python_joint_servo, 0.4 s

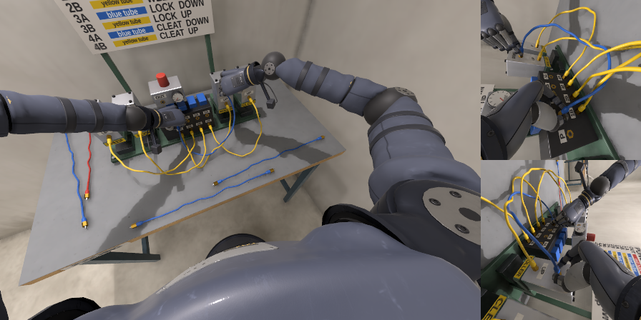R joints 73 47 -75 91 93 -36 -79, 663 -139 206, 74 9 -67, -12 99 0, 5, tips 17 33 124, 16 60 125, 6 45 62, -10 43 56, -22 42 51. L joints 106 24 -139 90 32 -7 36, 641 83 107, 53 10 -84, -19 98 0, 4, tips 14 -33 124, 16 -58 126, 7 -45 63, -10 -43 56, -22 -42 51. Torso joints 755. Base. Camera 115 -21 601, 50 -16 -85, -30 -95 0
right.servo_j([1.268, 0.818, -1.309, 1.587, 1.622, -0.626, -1.377])
right.gripper.move(0.005)
right.move_thumb(0.017, 0.033, 0.124)
right.move_index(0.016, 0.060, 0.125)
right.move_middle(0.006, 0.045, 0.062)
right.move_ring(-0.010, 0.043, 0.056)
right.move_little(-0.022, 0.042, 0.051)
left.servo_j([1.854, 0.413, -2.432, 1.572, 0.566, -0.119, 0.635])
left.gripper.move(0.004)
left.move_thumb(0.014, -0.033, 0.124)
left.move_index(0.016, -0.058, 0.126)
left.move_middle(0.007, -0.045, 0.063)
left.move_ring(-0.010, -0.043, 0.056)
left.move_little(-0.022, -0.042, 0.051)
torso.move(0.755)
base.move(0.000, 0.000, 0.000)

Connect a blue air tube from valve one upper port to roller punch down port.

right.servo_j([1.268, 0.818, -1.308, 1.586, 1.622, -0.626, -1.378])
right.gripper.move(0.014)
right.move_thumb(0.016, 0.027, 0.124)
right.move_index(0.015, 0.066, 0.125)
right.move_middle(0.006, 0.044, 0.070)
right.move_ring(-0.010, 0.042, 0.062)
right.move_little(-0.021, 0.040, 0.057)
left.servo_j([1.854, 0.414, -2.432, 1.571, 0.566, -0.121, 0.634])
left.gripper.move(0.014)
left.move_thumb(0.015, -0.027, 0.125)
left.move_index(0.015, -0.069, 0.125)
left.move_middle(0.007, -0.043, 0.071)
left.move_ring(-0.010, -0.041, 0.064)
left.move_little(-0.021, -0.040, 0.058)
